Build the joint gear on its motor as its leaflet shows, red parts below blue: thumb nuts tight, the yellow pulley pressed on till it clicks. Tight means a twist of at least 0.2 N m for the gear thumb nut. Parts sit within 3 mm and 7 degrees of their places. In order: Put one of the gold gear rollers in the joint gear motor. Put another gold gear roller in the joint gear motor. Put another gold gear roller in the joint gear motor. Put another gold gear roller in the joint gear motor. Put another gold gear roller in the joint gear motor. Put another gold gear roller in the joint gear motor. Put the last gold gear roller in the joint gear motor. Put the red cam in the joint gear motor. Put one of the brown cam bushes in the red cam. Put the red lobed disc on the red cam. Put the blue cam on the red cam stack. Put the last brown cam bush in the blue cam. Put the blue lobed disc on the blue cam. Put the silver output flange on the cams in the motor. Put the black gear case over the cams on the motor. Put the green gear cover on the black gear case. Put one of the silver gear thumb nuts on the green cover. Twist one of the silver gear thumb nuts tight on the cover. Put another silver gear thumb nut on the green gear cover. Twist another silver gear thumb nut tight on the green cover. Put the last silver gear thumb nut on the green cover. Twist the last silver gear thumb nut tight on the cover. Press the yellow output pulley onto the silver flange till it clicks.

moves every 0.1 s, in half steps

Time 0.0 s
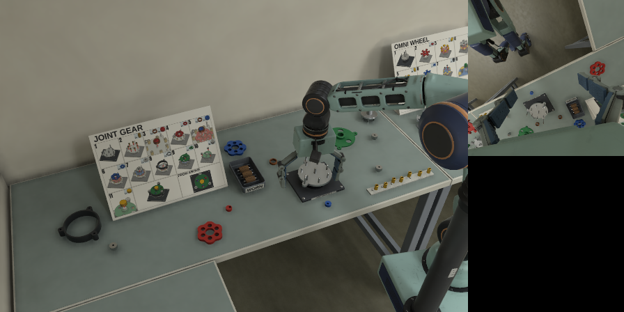C542 R553729478500600499401500484138e631638444

hold
hold
R500502500e500492503
Re496482505
Re495474506
Re495470509
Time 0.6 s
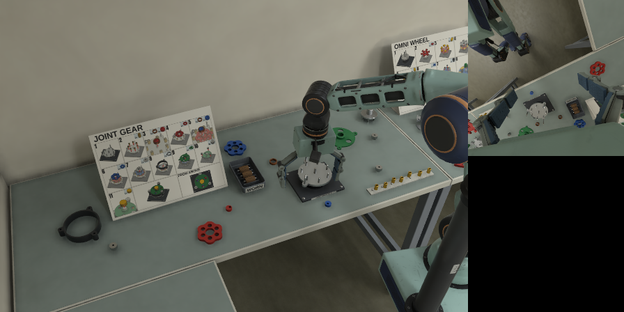C542 R553729478500600499401500484138e630635445

Re493466511
Re491464512
Re493466511
Re493470511
R500500500e495476509
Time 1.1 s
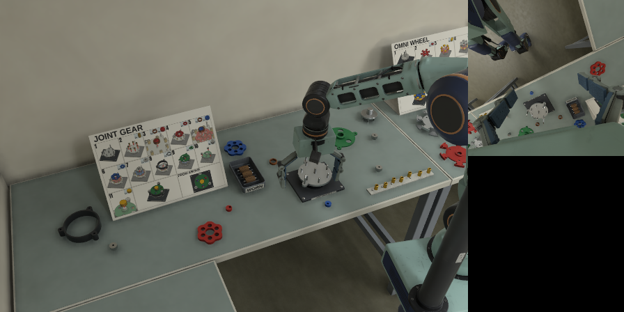C542 R553730478501600499401500484138e628626448

R500498500e495482506
Re497488502
hold
hold
hold
hold
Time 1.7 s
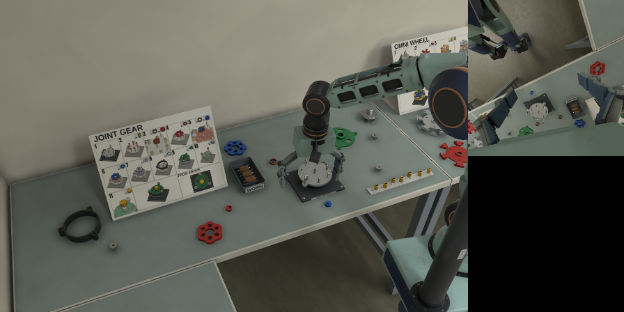C542 R553729478500600499401500484138e627623449

R514514512500504500460
R530530525500508500460
R549550543500514500460
R566566555500518500460
R574574559500520500460
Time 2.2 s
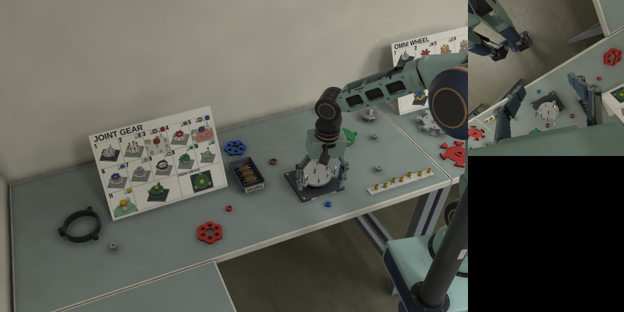C542 R565742488500600499400500495096e628624451

R576574562501520502460
R576572565503520500460
R580572567502522499460
R583566568500522500465
R587562570502522499500
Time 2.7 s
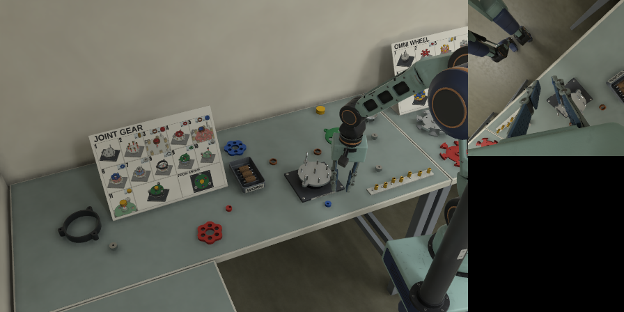C542 R586761506500600499401500515026e630627462

R588554571502524499500
R586550572502524499500
R589544575503524500500
R590538574503524500500
R592536576502524499500
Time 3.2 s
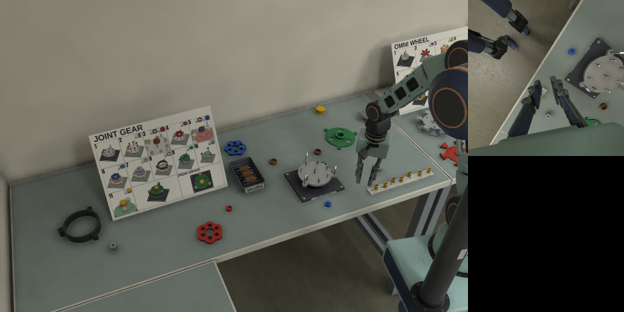C542 R610774525499600499407500537025e635633477

R586538572502524499500
R573544562502520499500e529536551
R554546544502514499500
R530540525502508499500
R511530511502504499500
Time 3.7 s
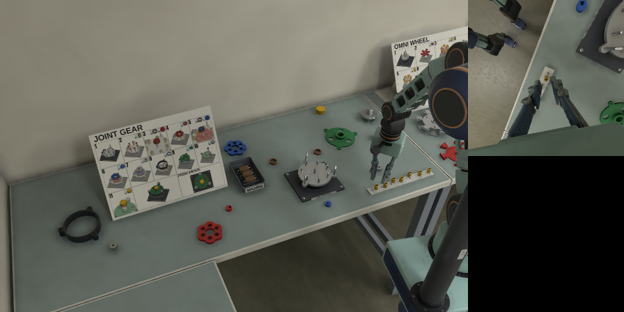C542 R625785538500600499413500550025e641642490

R504516502
hold
hold
hold
hold
R498508501501512502500
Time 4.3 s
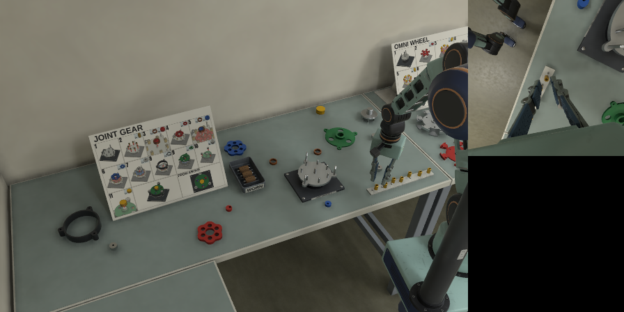C542 R625786538500600500413500550025e641643491

R500518503501522502500
R498526501500524500500
R498528501500520500500
R498526501500512500500
R501522502
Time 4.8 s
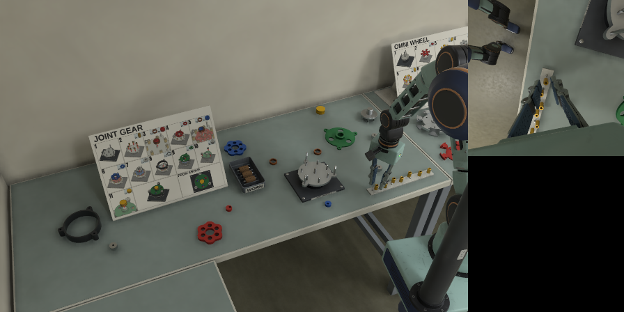C542 R625793538500600500424500565025e638647495

R501512502
hold
hold
R499500498500500500475
hold
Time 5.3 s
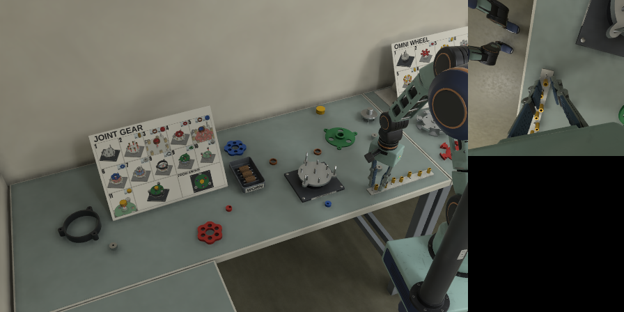C542 R625794538500600500424500565021e638648495

R500500500
hold
hold
hold
R500496500
R500476500
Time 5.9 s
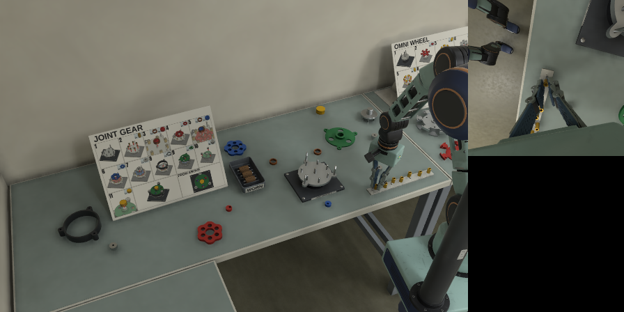C542 R625794539500600500424500565011e638648495

R496452501
R472426504
R444416506
R412428510
R389448513500502500500
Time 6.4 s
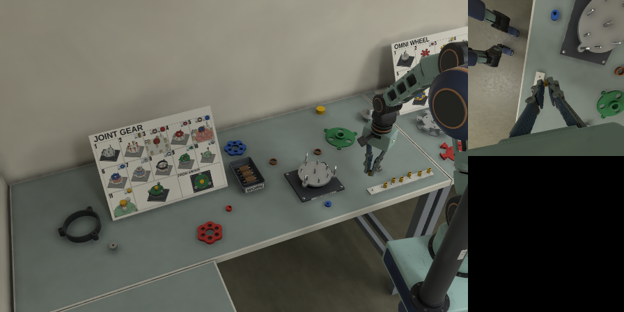C542 R614776540500600500424500565011e634640485

R378464516
R380472515e452514504
R395484511e457518510
R416498509501502502500e461520512
R448512508
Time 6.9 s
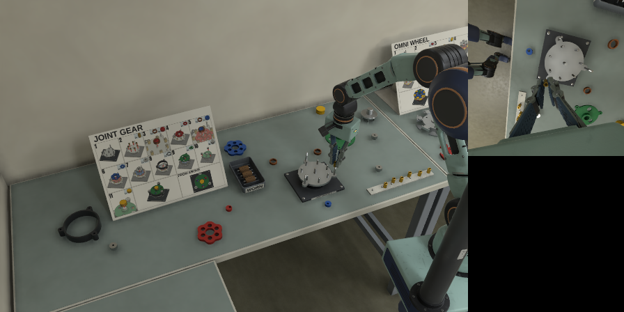C542 R585770543500600500425500566011e621643486

R478520504
R496514501
hold
hold
hold
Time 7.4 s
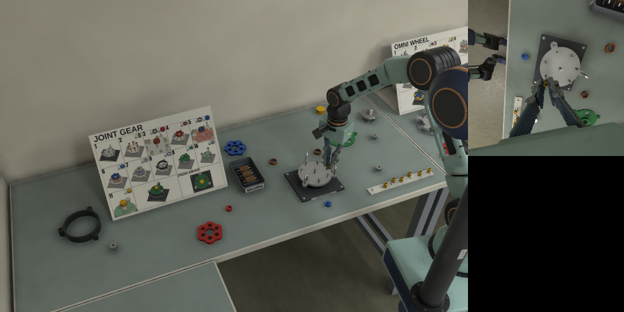C542 R582773544500600501425499566011e619645488

hold
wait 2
R499514498
R498526497
R498528497499500498500
R499522498
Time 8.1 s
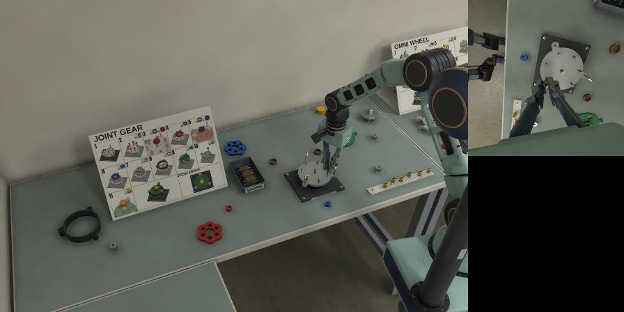C542 R582778543500600500425500566011e618647489

R500524500
R500528500
R500526500
R500522500
hold
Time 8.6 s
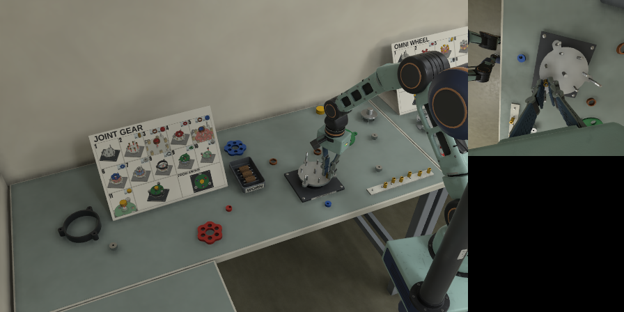C542 R582784543500600500425500566012e616651492

hold
hold
R500502500500500500514
hold
hold
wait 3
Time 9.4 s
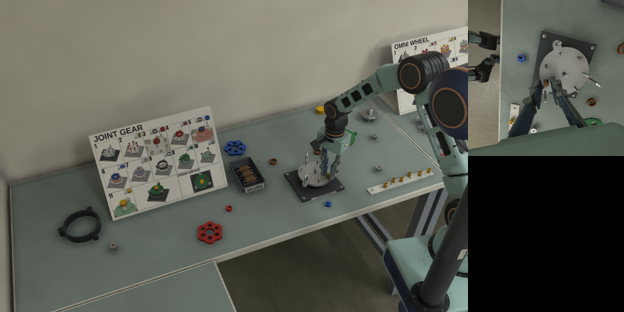C542 R582784543500600500425500566025e616651492

hold
hold
R500486500
R500464500
R510442500
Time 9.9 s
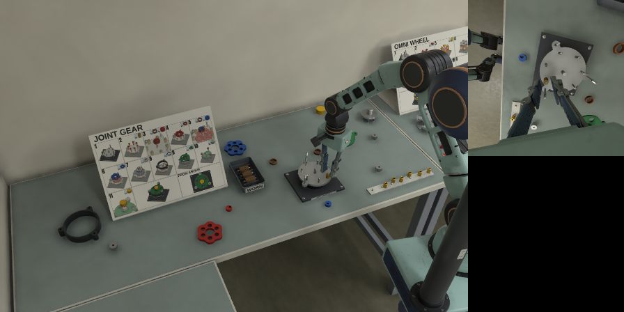C542 R582779543500600500425500566026e617649491

R529432498
R563446497
R599482494
R622510494
R628522495
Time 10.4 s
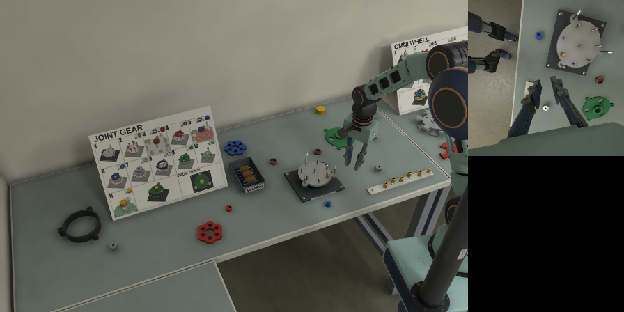C542 R605772542500600501425500566026e629640485

R626528493e563496507
R624536493
R606544494
R580554496
R547554499
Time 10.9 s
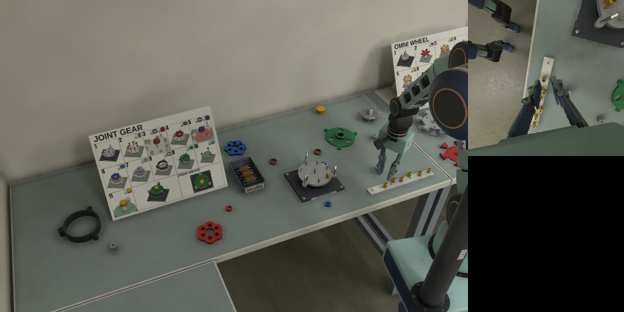C542 R632784541500600500425500566026e643642489

R522542498
R506524498
hold
hold
hold
hold
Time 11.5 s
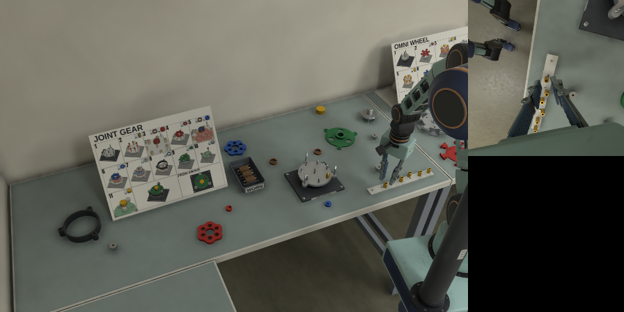C542 R634788540500600500425500566026e643645492

hold
R501516504
R502530506
R501532504
R498524501
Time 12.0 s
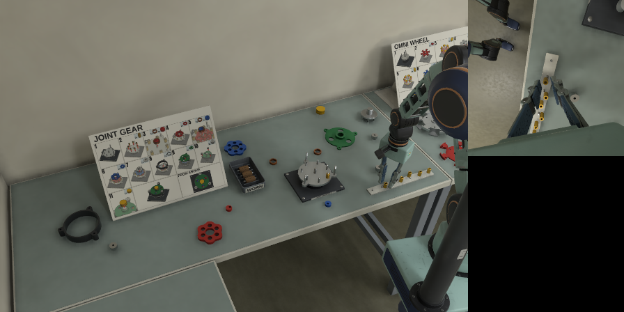C542 R634794541500600500425500566026e643648496

R499512498
R500504500
hold
hold
R500500500500500500474
hold
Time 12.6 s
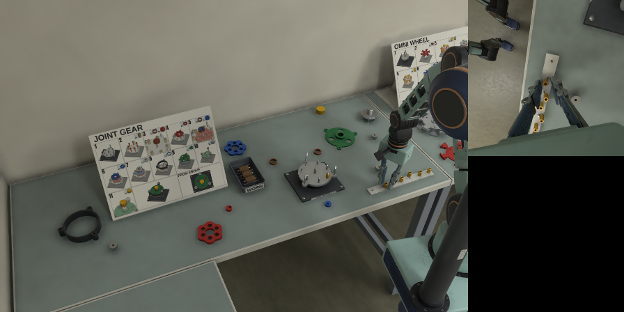C542 R634795541500600500425500566020e643649497

hold
hold
hold
hold
R500486500
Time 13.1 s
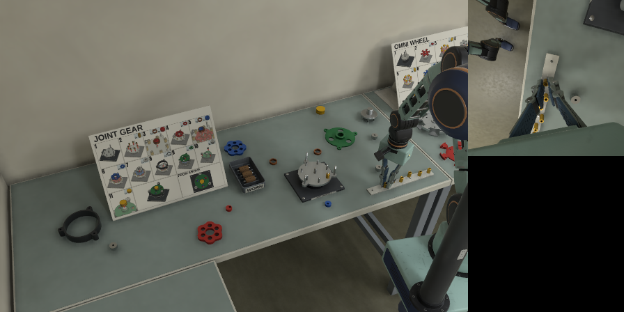C542 R634795541500600500425500566011e643649497

R498464501
R482438499500498500500
R456420496
R422426494500498500500
R394452494497496500500
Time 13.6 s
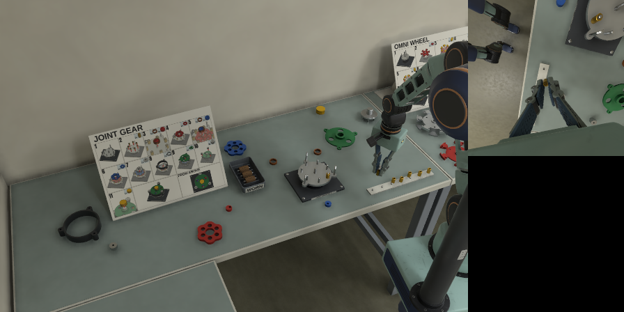C542 R622778540500600501424499565011e639640487

R377474494497494500500
R370484495500494500500
R373490492501496502500e448512502
R373490492500496503500
R382494495500496503500
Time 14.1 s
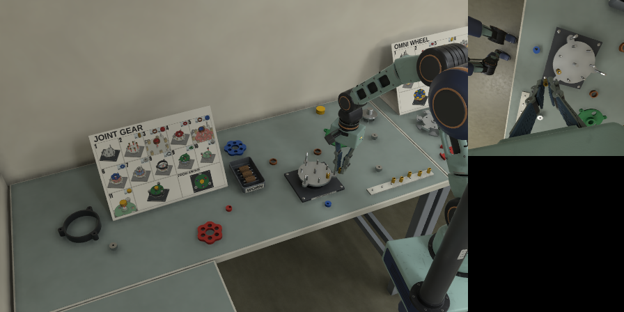C542 R588774539500600500421500561011e624642486

R400504494500496500500
R424512496
R458518497501498502500
R482514499
R496506501
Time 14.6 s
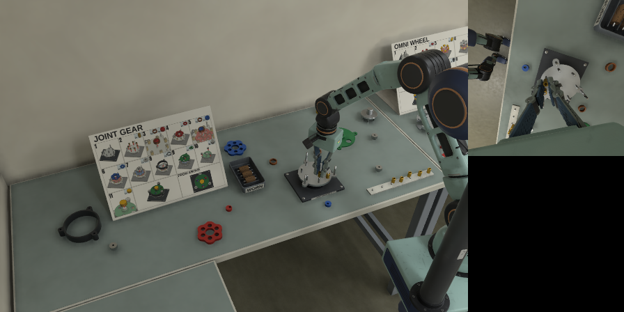C542 R573777538500600500420500560011e614647487

hold
hold
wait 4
R500506500
R500512500
R500516500
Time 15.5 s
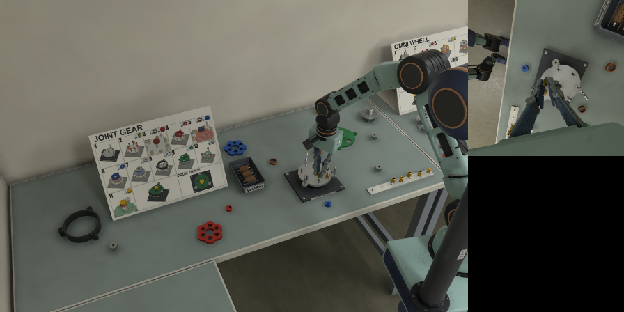C542 R573778538500600500420500560011e614648488

R500516500
R500520500
R500522500
R500522500
R500518500
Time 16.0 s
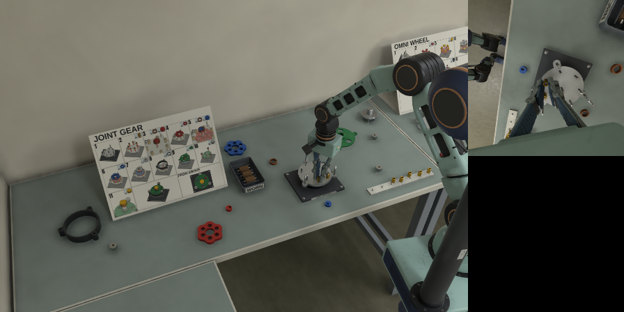C542 R574783538500600500420500560011e612650490

R500510500
hold
hold
R500502500500500500514
hold
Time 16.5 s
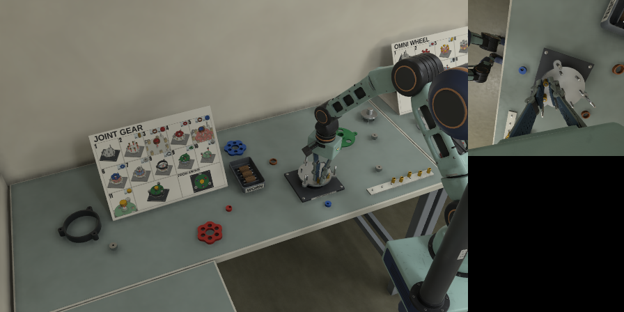C542 R574785538500600500420500560017e612651490

hold
hold
R500486500
R500462500
R520438503500502500500
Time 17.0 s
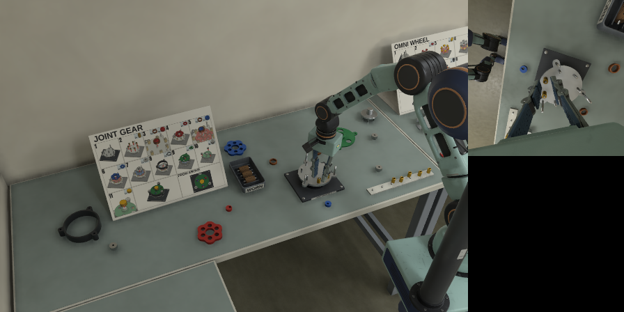C542 R574779538500600500420500560026e613649489

R553426507500504500500
R590440511500508500500
R615470515497510500500
R626498516497512500500
R630508518500512500500e561488503
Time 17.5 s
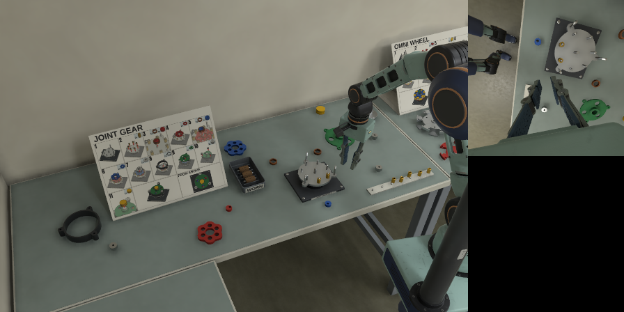C542 R601770542499600500425500567026e627639483

R635508517499512498500e562492505
R630506518499512498500e556496504
R627518518499512498500
R626532516500512500500
R604552513502510499500
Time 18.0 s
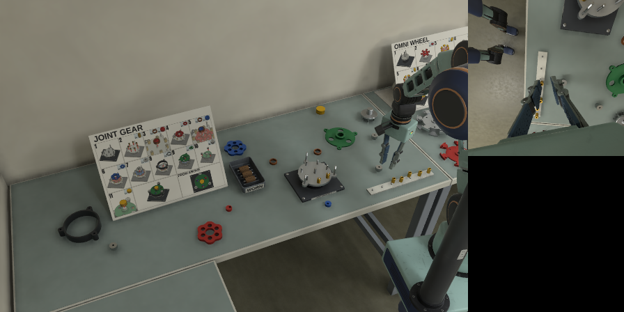C542 R636775546499600500433499575026e643640486

R569568510500506497500
R532568506
R514550502
R504528499
hold
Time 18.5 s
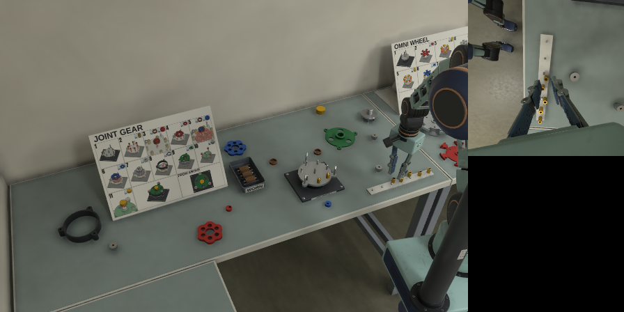C542 R643788547500600500434500575026e647647495

hold
hold
hold
hold
R498516501501502502500
R497530500
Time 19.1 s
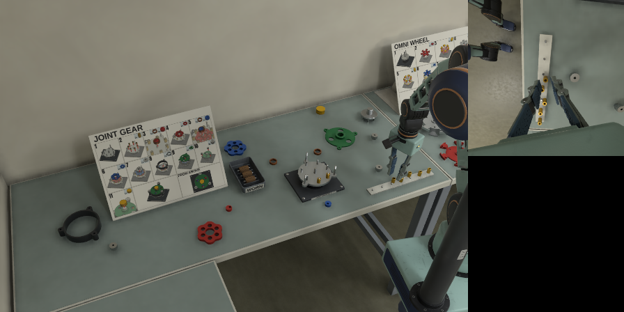C542 R643791547500600500435500576026e647648495

R499532498
R500524500
R500514500
hold
hold
hold
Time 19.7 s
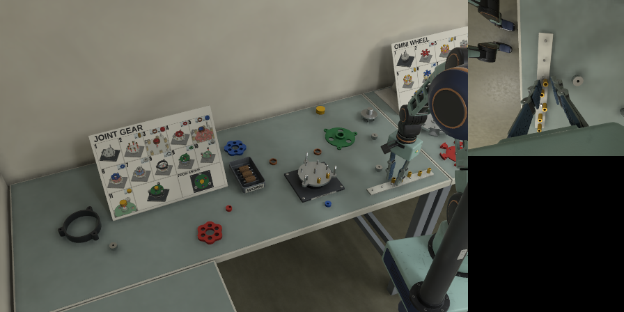C542 R642795547500600500435500576026e646651498

R500500500500500500475
hold
hold
hold
hold
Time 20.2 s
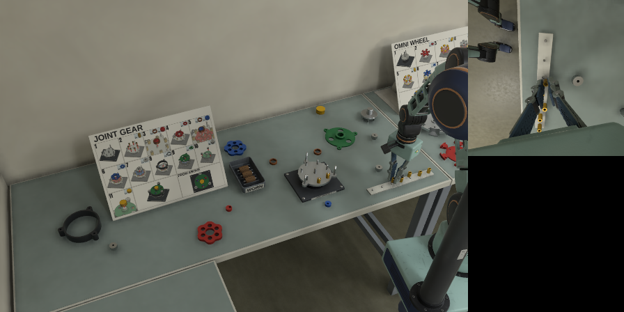C542 R642795547500600500435500576012e646651498

hold
R500488500
R500466500
R487442503500498500500
R465422507499496498500
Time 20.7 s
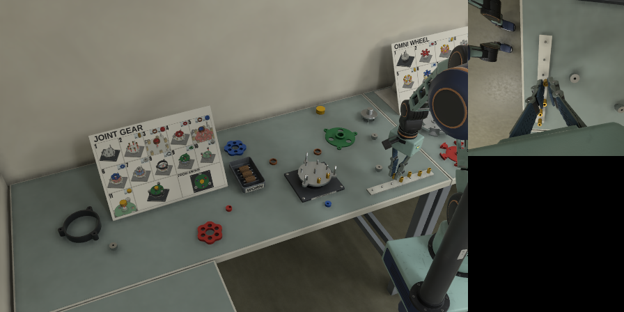C542 R642788547500600501435499576011e646647495

R434426513499492498500
R403448519498488501500e465488487
R387474524498486501500e459508506
R380486527500484500500e451518512
R378492526500484500500
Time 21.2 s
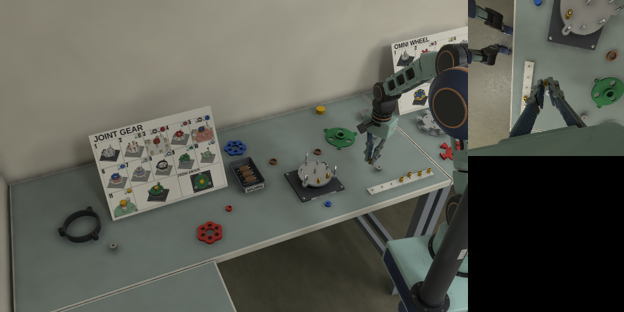C542 R616776553500600500426500568011e635645492

R380492525500484500500
R383492525501484502500
R383492525501486502500
R394496524501488502500
R411504519501488502500
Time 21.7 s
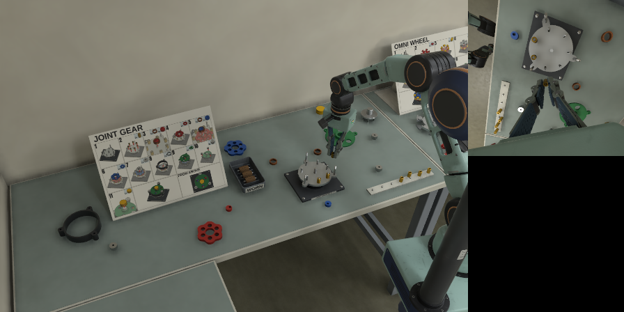C542 R585774559500600499418501557011e620654496

R437512513501492502500
R463518508501496502500
R485516504
R496508501
hold
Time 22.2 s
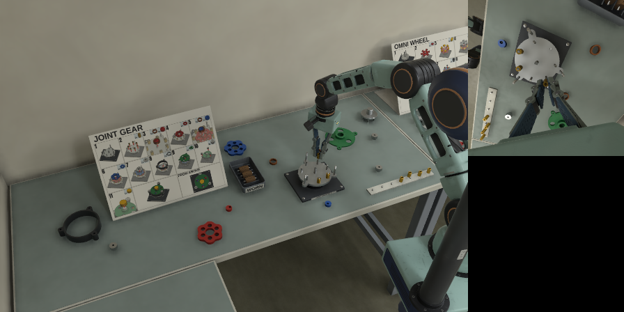C542 R576777561500600500416500554011e615659499

hold
hold
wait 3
R498504501
R497510500
R497514500
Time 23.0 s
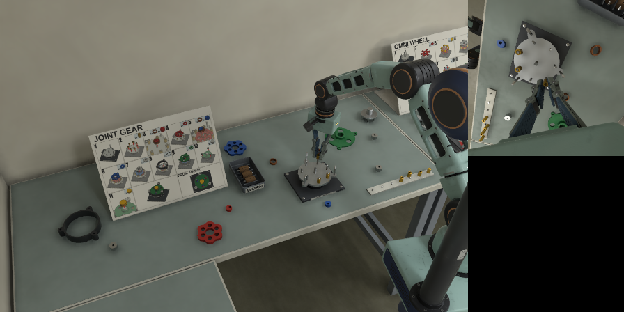C542 R575779561500600500416500554011e615660499

R498516501
R501520502
R500524500
R500522500
R500516500
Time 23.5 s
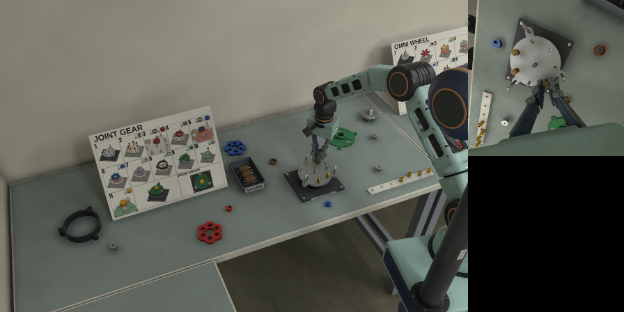C542 R575784561500600500416500554011e614662501

R500510500
hold
hold
R500500500500498500514
hold
hold
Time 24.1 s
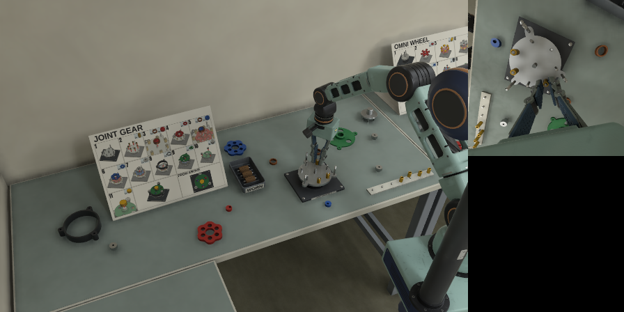C542 R575785561499600500415500553022e614663501

hold
R500496500
R503478500
R509458498
R547456492500494500500
